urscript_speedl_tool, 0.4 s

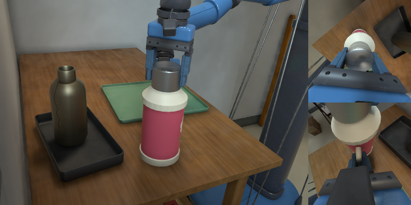R 49 342 673, 6 71 -71, -100 2 -6, 18. L 47 237 595, 0 100 0, -95 0 31, 69. Base. Camera 461, 3 46 89, 100 -7 0

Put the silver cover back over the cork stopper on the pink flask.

speedl(in_tool([0.000, 0.000, 0.000, 0.00, 0.00, 0.00]), a=5) # right
rq_move(254) # right
speedl(in_tool([-0.001, -0.001, 0.001, 0.01, -0.01, 0.00]), a=5) # left
rq_move(23) # left
set_base([0.000, 0.000, 0.000])
